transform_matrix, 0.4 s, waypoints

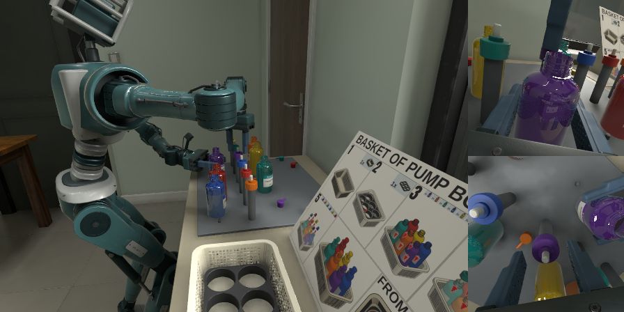R 380 -293 955, 0 0 -100, -39 92 0, 48. L 339 -227 895, 51 -86 0, -86 -51 0, 53. Base. Camera -114 -1010 1241, 52 78 -34, 82 -57 -4
right matrix: -0.921 -0.389 -0.003 0.380 -0.389 0.921 -0.004 -0.293 0.004 -0.003 -1.000 0.955; gripper: 0.048
left matrix: -0.002 -0.859 0.513 0.339 0.000 -0.513 -0.859 -0.227 1.000 -0.002 0.001 0.895; gripper: 0.053
base: 0.000 0.000 0.000

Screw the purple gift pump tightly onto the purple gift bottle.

right matrix: -0.921 -0.389 -0.002 0.380 -0.389 0.921 -0.004 -0.293 0.003 -0.002 -1.000 0.935
left matrix: -0.002 -0.859 0.513 0.340 0.000 -0.513 -0.859 -0.227 1.000 -0.002 0.001 0.896; gripper: 0.043
